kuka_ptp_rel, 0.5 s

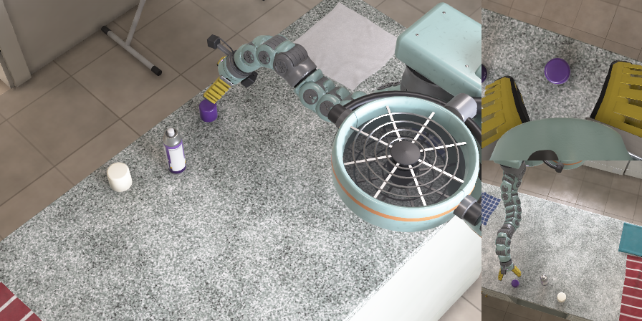R joints 18 14 -23 17 -18 -27 155, 778 126 126, 55 29 -79, 47 -88 0, 77. Torso joints 692. Camera -265 968 1655, 44 -38 -81, -70 -72 -4

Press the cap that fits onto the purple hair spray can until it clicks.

PTP_REL {A1 0.76, A2 1.49, A3 2.30, A4 -6.95, A5 3.74, A6 7.82, A7 6.10}
GRIP(76.0)
